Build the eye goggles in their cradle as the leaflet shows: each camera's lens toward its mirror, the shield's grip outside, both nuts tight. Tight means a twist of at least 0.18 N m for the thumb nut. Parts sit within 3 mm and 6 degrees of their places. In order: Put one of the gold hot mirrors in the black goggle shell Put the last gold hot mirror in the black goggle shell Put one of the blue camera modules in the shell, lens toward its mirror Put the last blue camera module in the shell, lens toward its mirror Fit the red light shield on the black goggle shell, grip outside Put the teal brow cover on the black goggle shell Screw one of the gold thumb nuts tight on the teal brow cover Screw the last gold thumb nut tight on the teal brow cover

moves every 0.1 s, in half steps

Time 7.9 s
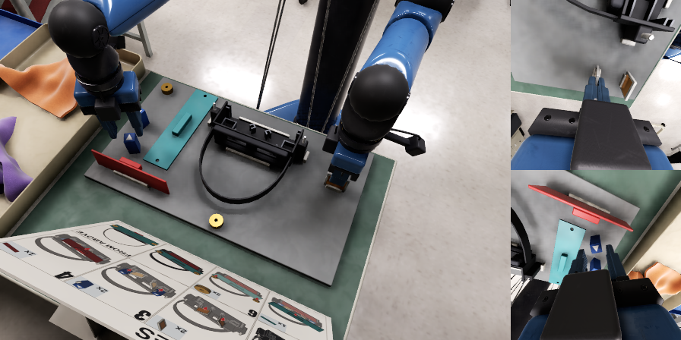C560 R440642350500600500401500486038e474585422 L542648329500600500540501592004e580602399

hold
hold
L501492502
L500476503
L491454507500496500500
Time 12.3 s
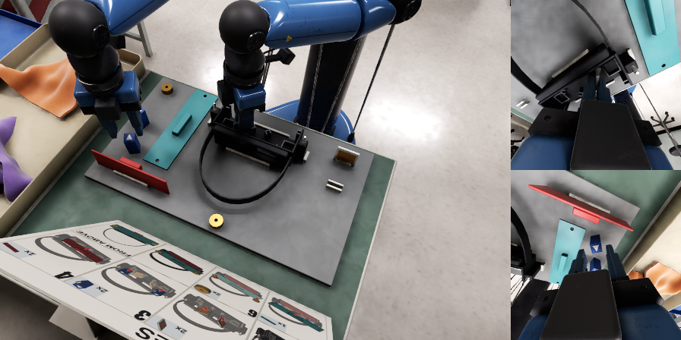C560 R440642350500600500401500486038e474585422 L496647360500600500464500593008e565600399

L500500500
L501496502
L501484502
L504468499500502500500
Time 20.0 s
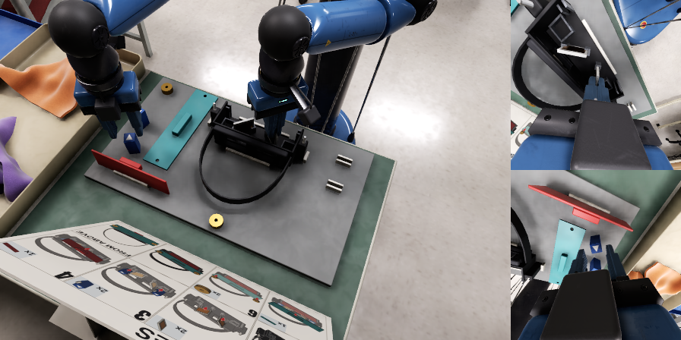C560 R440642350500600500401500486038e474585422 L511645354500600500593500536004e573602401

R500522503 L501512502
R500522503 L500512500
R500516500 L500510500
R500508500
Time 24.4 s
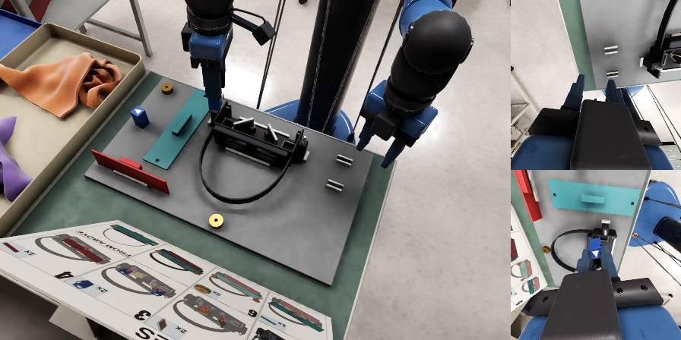C560 R484625362499600491520509598021e493597440 L556633333498600495425502566042e585603406

R529528510509534495500 L528498488500466503500
R526544510515532496500 L526498487498468501500
R519550508512524498500 L521498491500472500500
R511552504504512499500 L517498492500478500500
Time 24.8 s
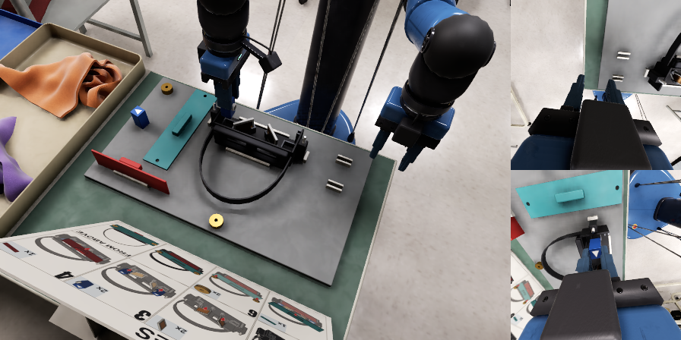C560 R489635364500600500540500592021e495598440 L562633331498600494412501547042e585603406

R502544503 L513498494500484500500
R500530503 L508498497500490500500
R500516500500500500500 L504500499500494500500
hold
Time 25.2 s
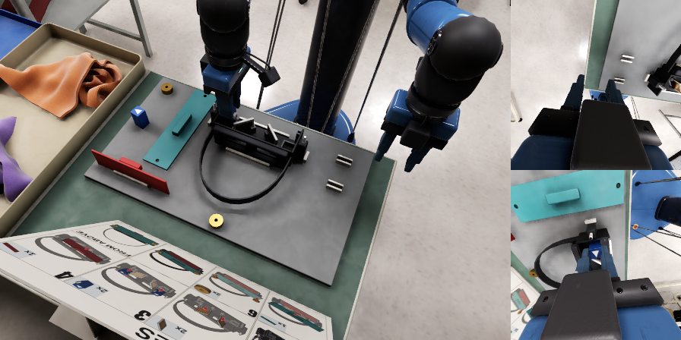C560 R489641364500600500540500591021e495598442 L563633330498600494408501540042e585603405

hold
R500498500
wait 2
R496498501
R493498501
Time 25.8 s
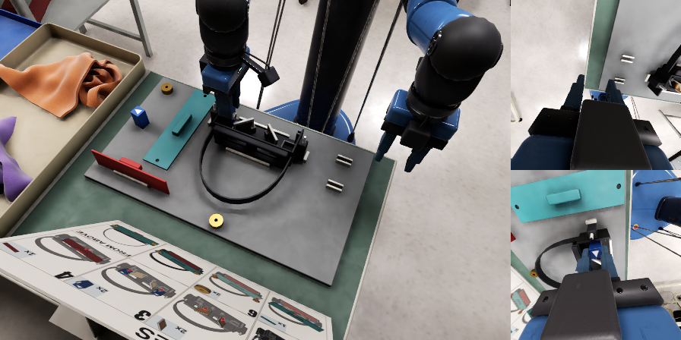C560 R489641364500600500540500591021e495598442 L563633330498600494408501540042e585603405

R494504499
R499510498
R500512500
R501510502
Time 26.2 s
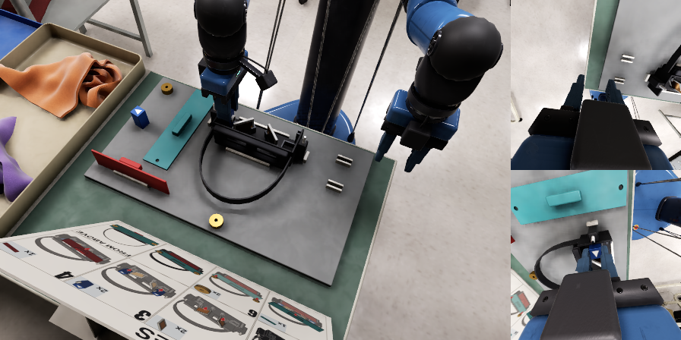C560 R488643364500600500540500591021e495598442 L563633330498600494408501540042e585603405

R500506500
hold
R500500500
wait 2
R500504500
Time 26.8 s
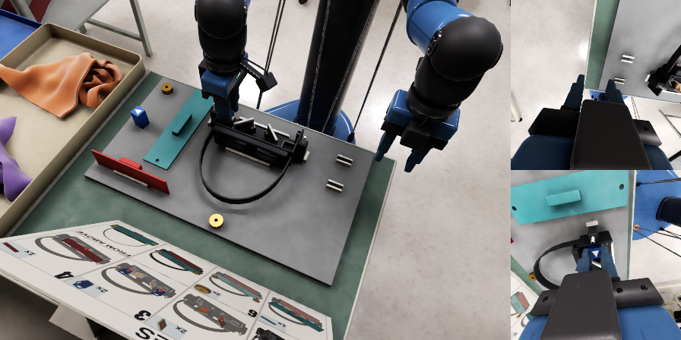C560 R488644364500600500540500591021e495598442 L563633330498600494408501540042e585603405

R500508500
R501508502
R501506502500500500515
R500502500500500500505
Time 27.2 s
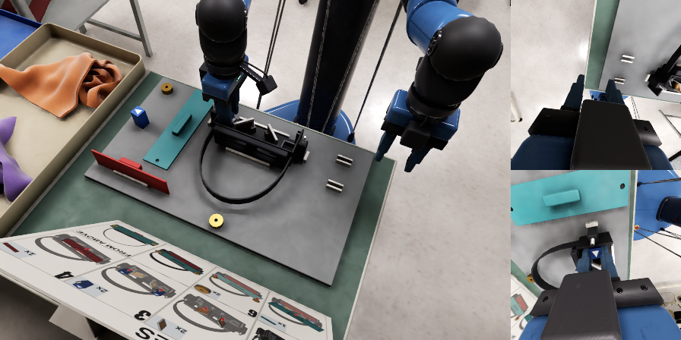C560 R488646364500600500540500591021e495598442 L563633330498600494408501540042e585603405

hold
hold
hold
hold
R500498500
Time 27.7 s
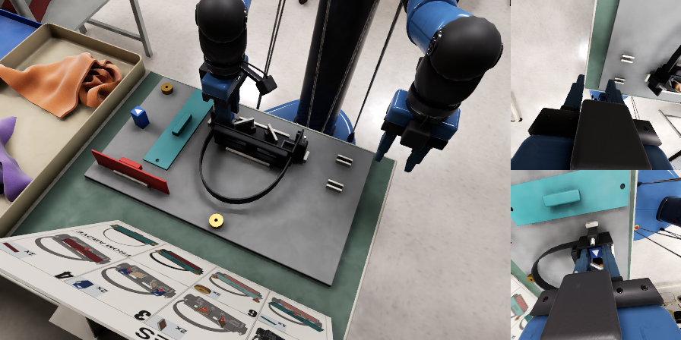C560 R488646364500600500540500591026e495598442 L563633330498600494408501540042e585603405

R498486501
R496468501
R478450502500504500500
R458440502500506500500
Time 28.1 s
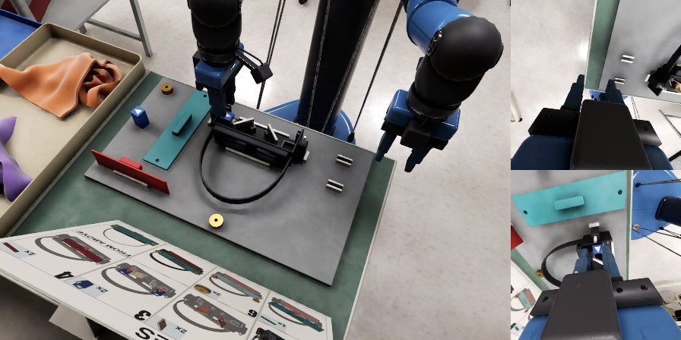C560 R485637364500600500542500591026e494598441 L563633330498600494408501540042e585603405

R433454505500508500500
R412478509501510502512
R404494508501512502500
R404500508500514500500
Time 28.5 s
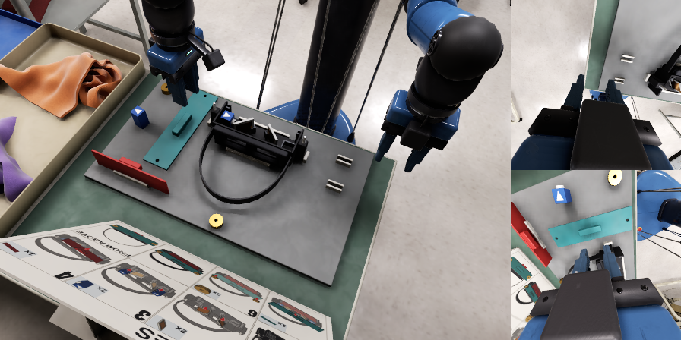C560 R466633365500600500549500587036e488597439 L563633330498600494408501540042e585603405

R404502508500512500500
R405504509501512502500 L500498500
R415512506500510503500
R430520505498508501500
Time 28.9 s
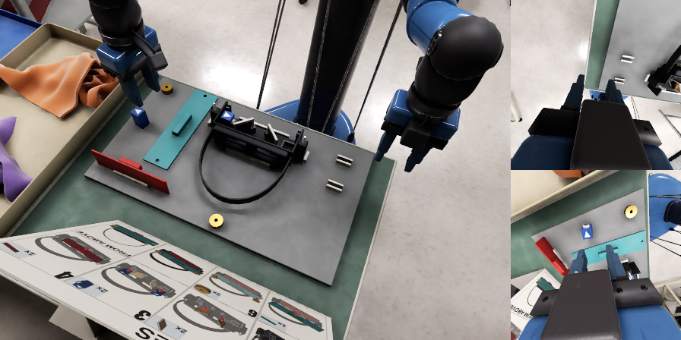C560 R448634366500600500556500583038e481595437 L563633330498600494408501540042e585603405

R453528505500506500500
R473534504501504502500
R488528502
R497516500
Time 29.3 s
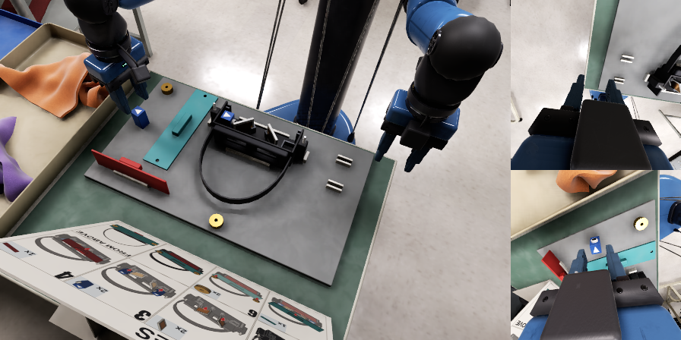C560 R440641367500600500559500581038e478594436 L563633330498600494408501540042e585603405

R500506500
hold
hold
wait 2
R503512498
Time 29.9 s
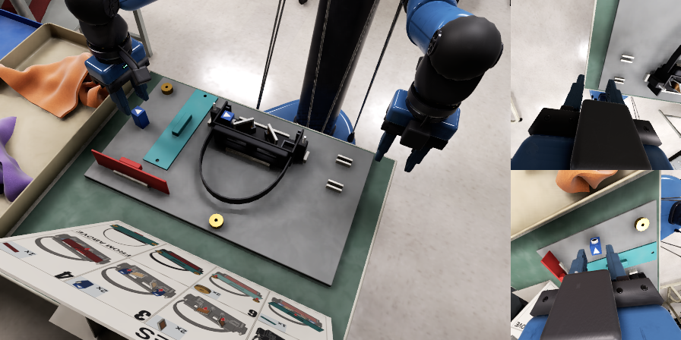C560 R440642367500600500559500581038e478594437 L563633330498600494408501540042e585603405

R503524498497498500500
R502524499
R500518500
R500510500
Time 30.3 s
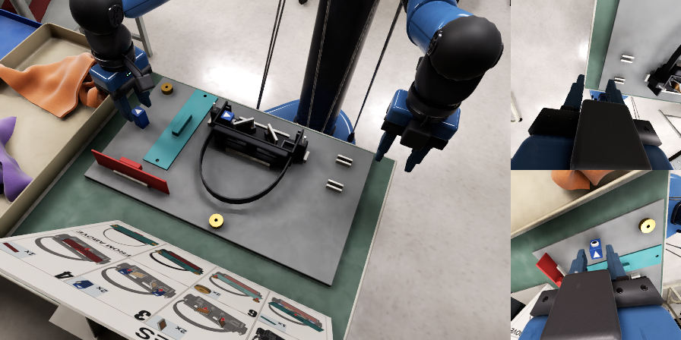C560 R441647367500600499558501582038e479594437 L563633330498600494408501540042e585603405

hold
hold
R500498500500500500472
hold
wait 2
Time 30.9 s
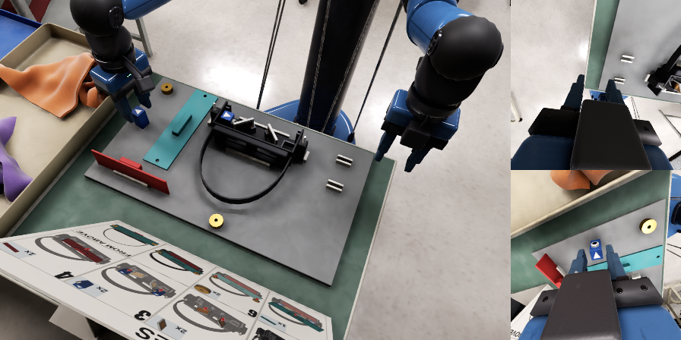C560 R441647366500600499558501582038e478594437 L563633330498600494408501540042e585603405

hold
hold
hold
hold
R501498502
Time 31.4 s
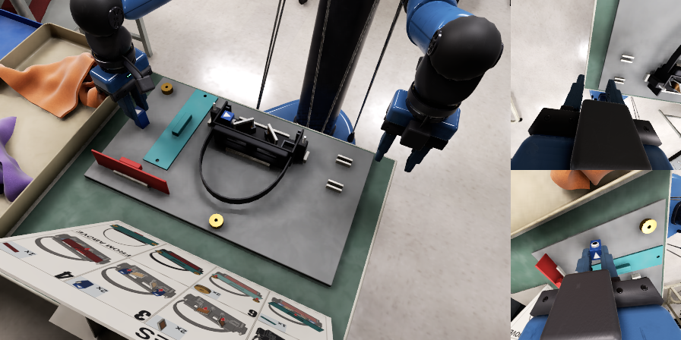C560 R441647366500600499558501582021e478594437 L563633330498600494408501540042e585603405

R503484500
R509470498
R532456492500498500500
R558448487500496500500
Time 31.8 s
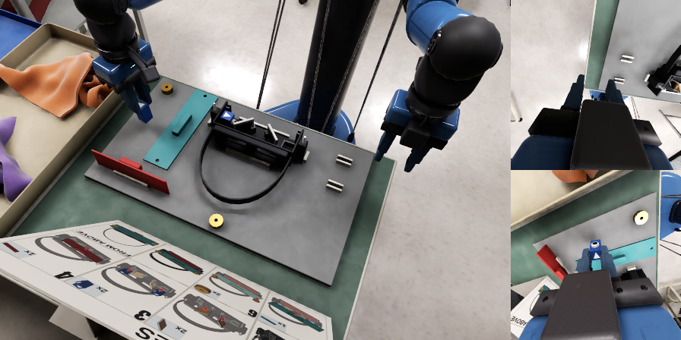C560 R446639365500600499557501582021e480594437 L563633330498600494408501540042e585603405

R582458484500494500500
R595474481502492499500
R598482478502492499500
R595484478500494500500
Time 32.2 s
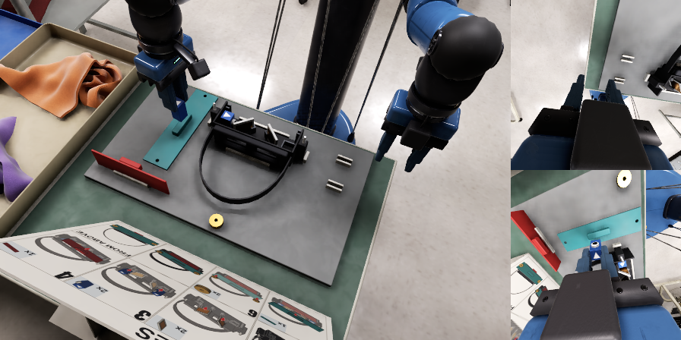C560 R464634362499600499553501585021e486595436 L563633330498600494408501540042e585603405

R595484478500494500500
R596484480502492499500
R596482479500492497500
R598482478499494498500
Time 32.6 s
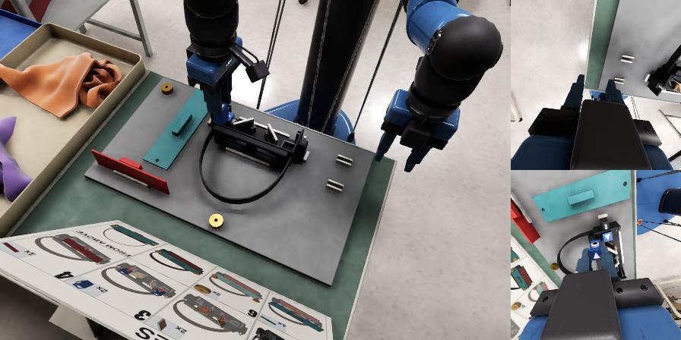C560 R488630357500600500548500588021e493595433 L563633330498600494408501540042e585603405

R597482477499494498500
R596486479500492500500
R596490479500492500500
R592500480500494497500
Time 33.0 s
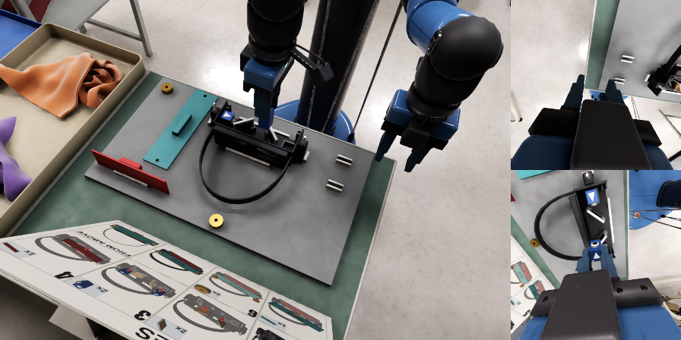C560 R509627352499600500543501590021e501592429 L563633330498600494408501540042e585603405

R573524483500496497500
R550548489500496500500
R528552493
R510546497
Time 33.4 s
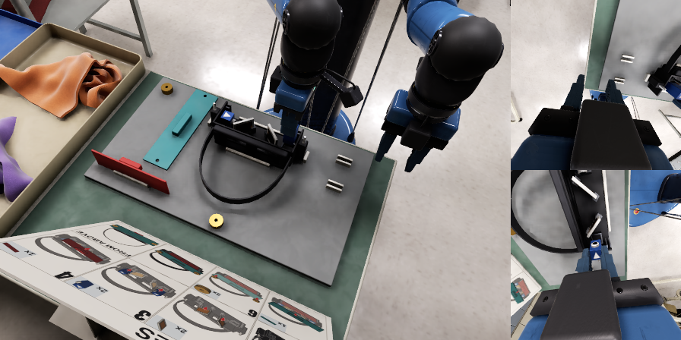C560 R519636350499600500541500591021e505591427 L563633330498600494408501540042e585603405

R500532500499500498500
R498518501
R498508501
hold
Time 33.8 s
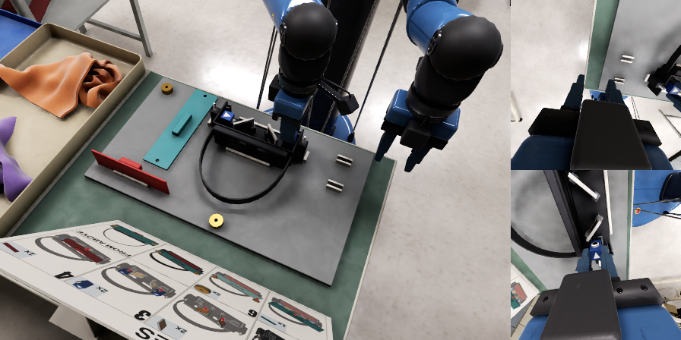C560 R519641350500600500541500591021e505592428 L563633330498600494408501540042e585603405

R501500502
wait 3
R500500503
R500502503
R500506503
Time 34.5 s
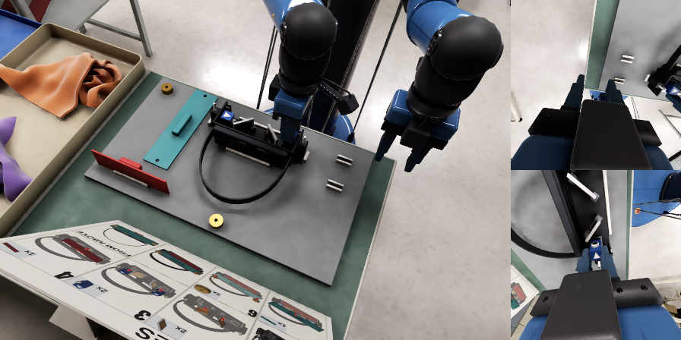C560 R519641350500600500541500591021e505592428 L563633330498600494408501540042e585603405

R501510502
R500512500
R500512500
hold
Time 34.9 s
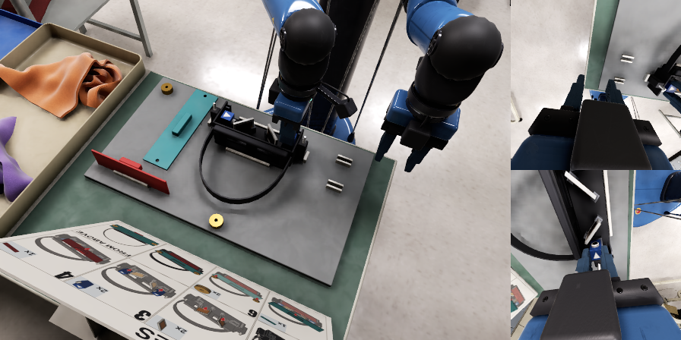C560 R519644350500600499541500591021e505592429 L563633330498600494408501540042e585603405

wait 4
R501498502
hold
hold
R501504502
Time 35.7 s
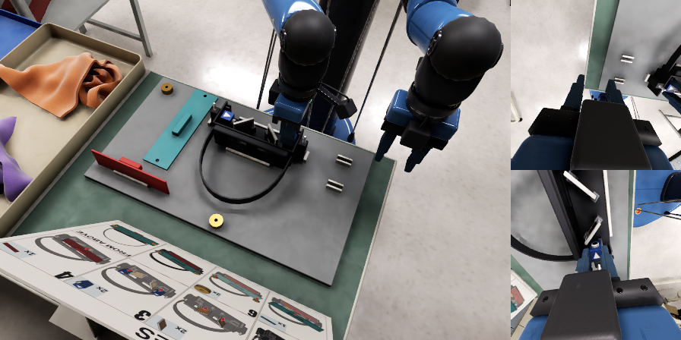C560 R519644350500600499541500591021e505592429 L563633330498600494408501540042e585603405

R501508502
R501508502
R501506502500500500515
R501504502500500500505
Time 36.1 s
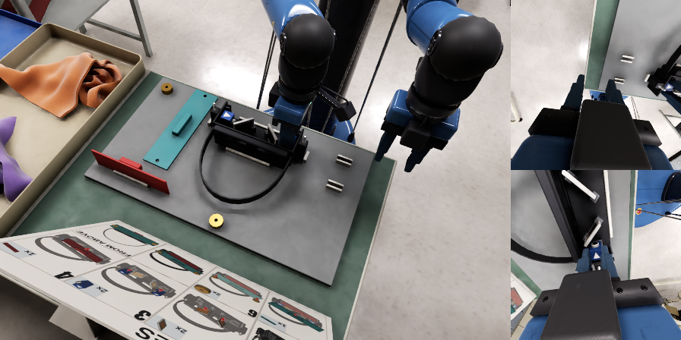C560 R519646350500600499541501591021e505592429 L563633330498600494408501540042e585603405

hold
hold
hold
hold
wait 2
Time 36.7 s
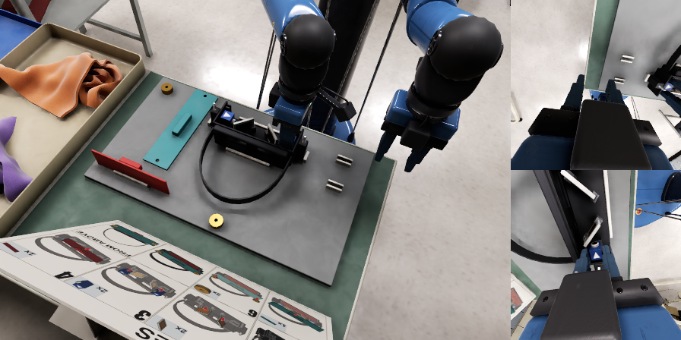C560 R519646350500600499541501591026e505592429 L563633330498600494408501540042e585603405

R500496500
R496484498500498500500
R488470497500492500500
R471468495500482500500
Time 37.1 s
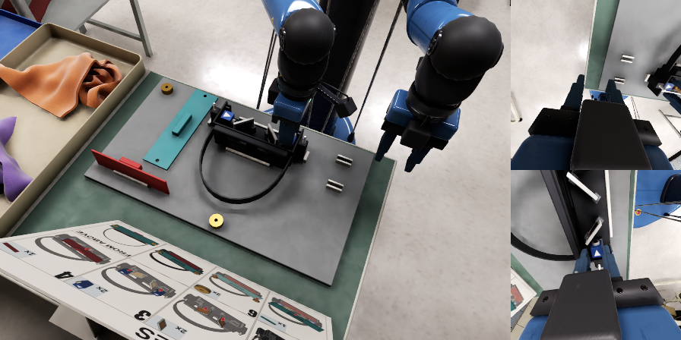C560 R518642350500600499538501592026e505592429 L563633330498600494408501540042e585603405

R454474493500472500500
R445486492500466500500
R441494491498466501538
R441500491498466501500
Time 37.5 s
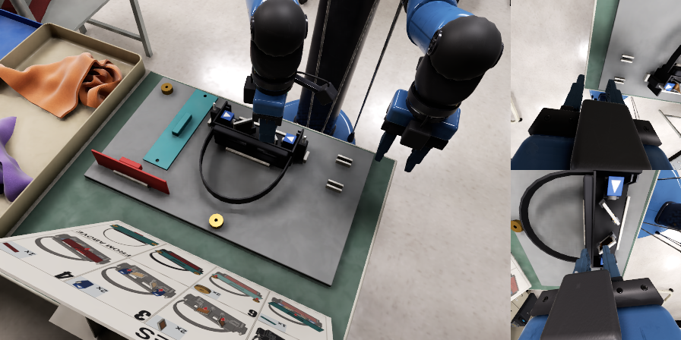C560 R507639348500600499515501599026e501592428 L563633330498600494408501540042e585603405

R443500492498464501500
R443502492500464503500
R443502489500464503500
R443502489498464501500
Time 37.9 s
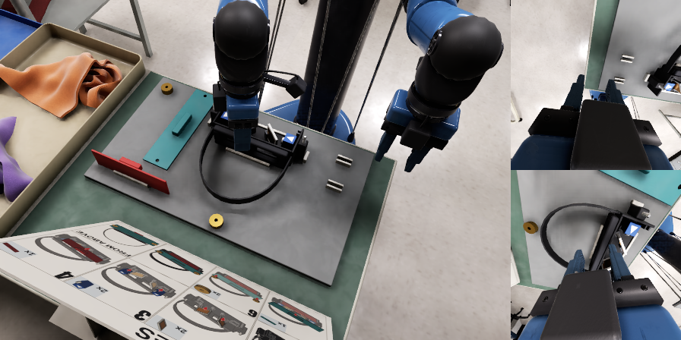C560 R494639346499600498487502599054e496591426 L563633330498600494408501540042e585603405

R441502491498466501500
R441500491500466503500
R443500492500464503500
R443502492498464501500
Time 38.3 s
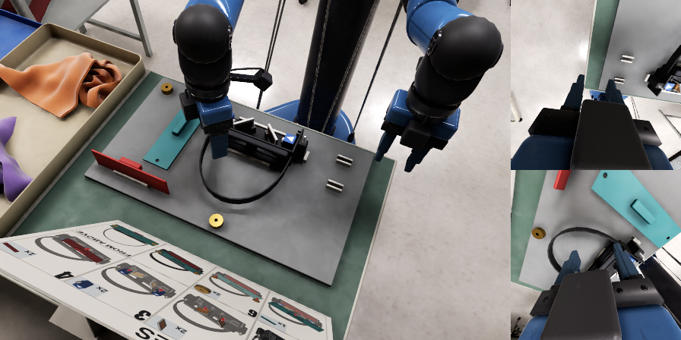C560 R481640344499600497461502592064e491590424 L563633330498600494408501540042e585603405

R443502489498464501500
R443502489500464503500
R443502492500466503500
R441500491500466503500
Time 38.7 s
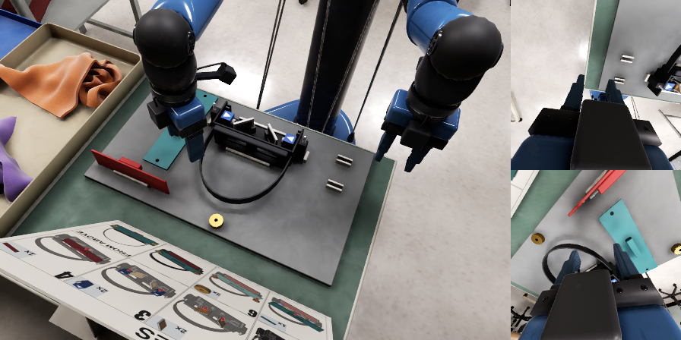C560 R468640341499600496437502578064e486587422 L563633330498600494408501540042e585603405

R443502492500464503500
R443502492500464503500
R444500491500466503500
R447500491498468501500
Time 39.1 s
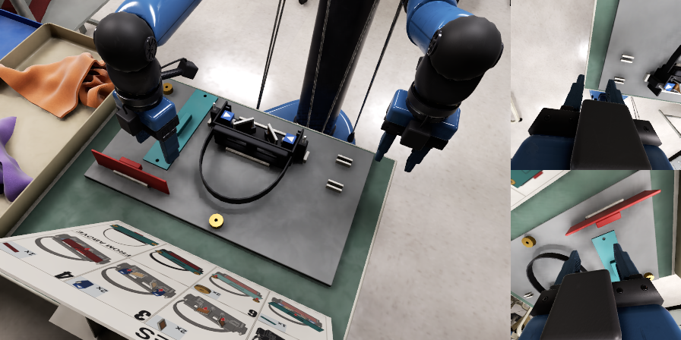C560 R455641339498600496419501558064e480584418 L563633330498600494408501540042e585603405

R451502493498470501500
R461500493500476503500
R471500495500482503500
R480500498498488501500
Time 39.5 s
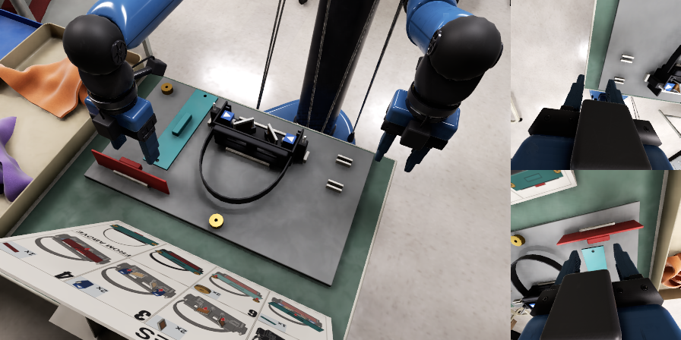C560 R446641338498600495409500542064e476580415 L563633330498600494408501540042e585603405

R489500499500492500500
hold
hold
R500498500
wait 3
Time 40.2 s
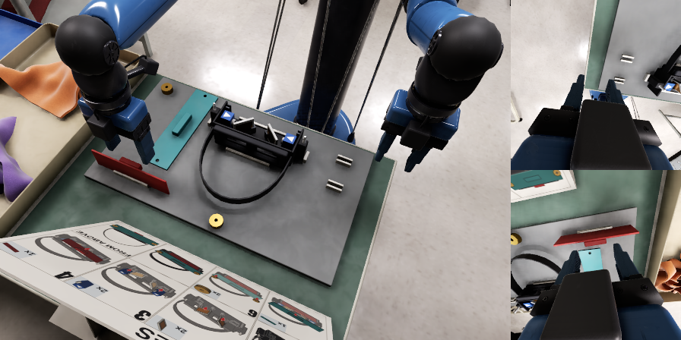C560 R445641338498600495408500538064e475580415 L563633330498600494408501540042e585603405

R500510500498502501500
R500522500498504501500
R499530498498504501500
R498530497
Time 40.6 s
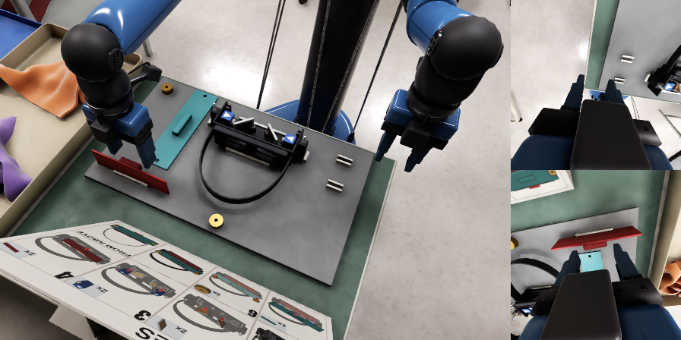C560 R445644337498600494408500540064e475580415 L563633330498600494408501540042e585603405

R498522497
R498514497
hold
hold
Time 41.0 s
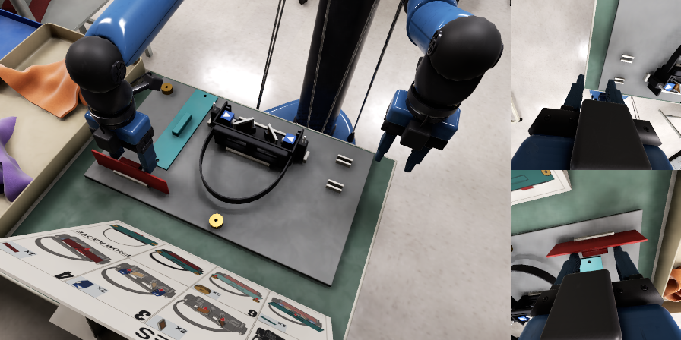C560 R444649337497600494409500541064e474579414 L563633330498600494408501540042e585603405

hold
R500500500500500500468
hold
hold
hold
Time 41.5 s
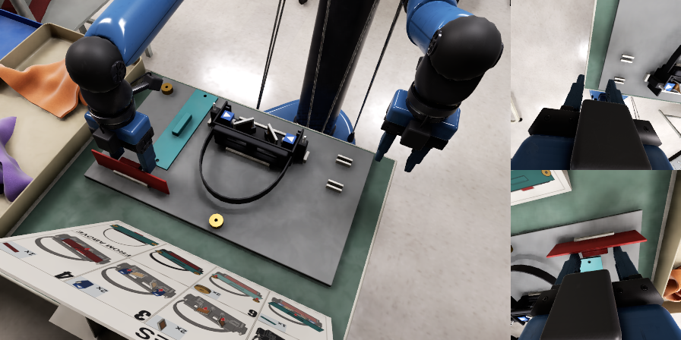C560 R444649337497600494409500541055e474578414 L563633330498600494408501540042e585603405

hold
hold
R501496502
R501484502
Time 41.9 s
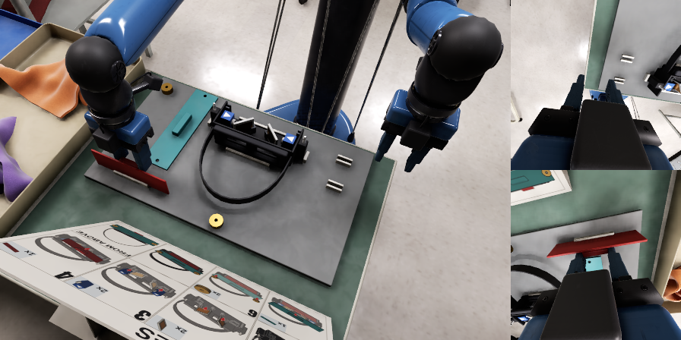C560 R444649337497600494409500541043e475579414 L563633330498600494408501540042e585603405

R504466502
R515442506
R530424515
R555436528503500500500
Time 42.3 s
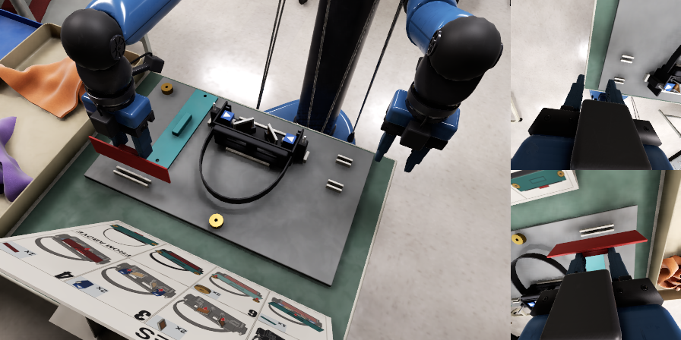C560 R446639337497600494409500541043e477582417 L563633330498600494408501540042e585603405

R577458536504500499500
R589476541
R592486542503500498500
R593492543
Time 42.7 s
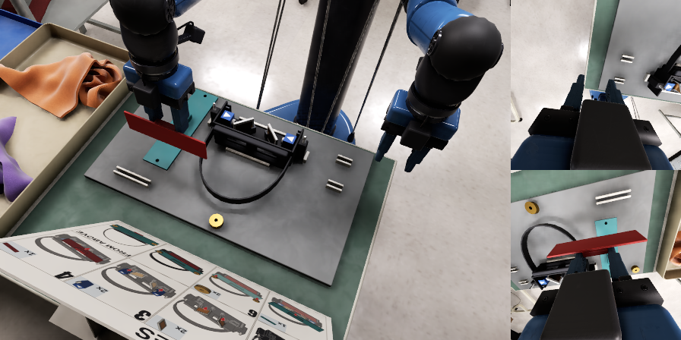C560 R466630347497600495409500541043e486589425 L563633330498600494408501540042e585603405

R593494543503500498500
R595494545503500498500
R593492543
R594492540499500498500
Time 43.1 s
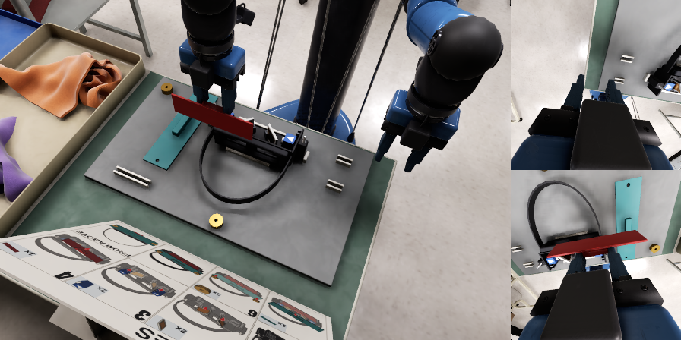C560 R486629356498600497409500541043e494595434 L563633330498600494408501540042e585603405

R592494539494500499500
R584502538495500497500
R573510534
R551522526506500498500
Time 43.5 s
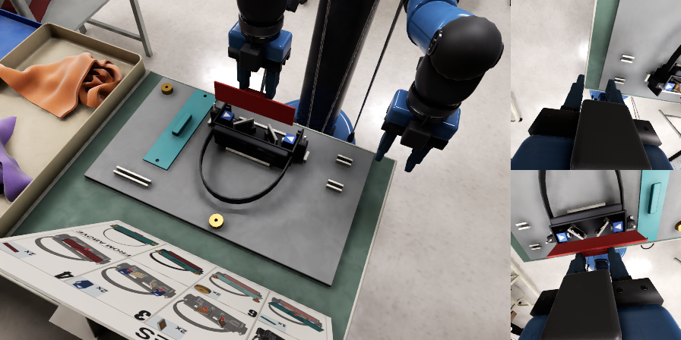C560 R503629364499600493409502540043e499599443 L563633330498600494408501540042e585603405

R531530516512500498500
R515528509510500500500
R507520502
hold
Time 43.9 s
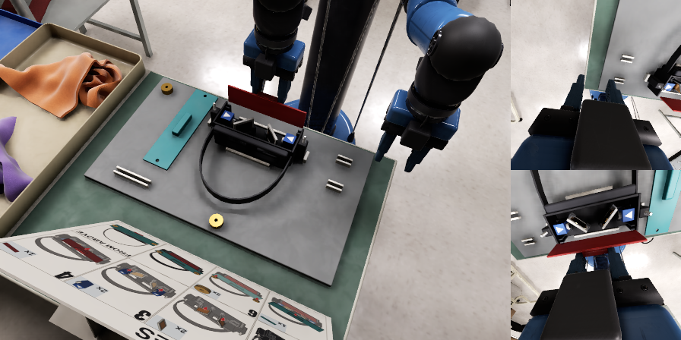C560 R509635367500600500409500541043e501599443 L563633330498600494408501540042e585603405

R498502501
hold
hold
hold
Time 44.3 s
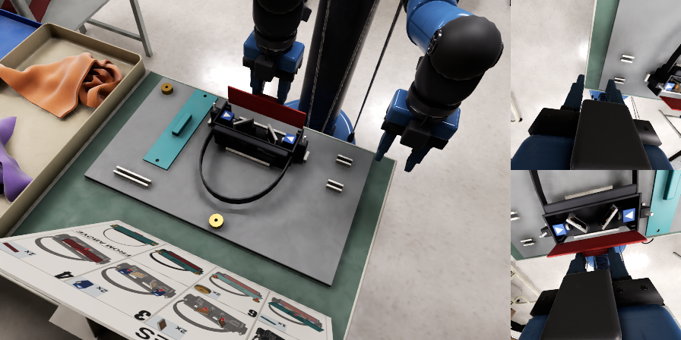C560 R509635367500600499409500541043e500599444 L563633330498600494408501540042e585603405

hold
hold
hold
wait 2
R497498500
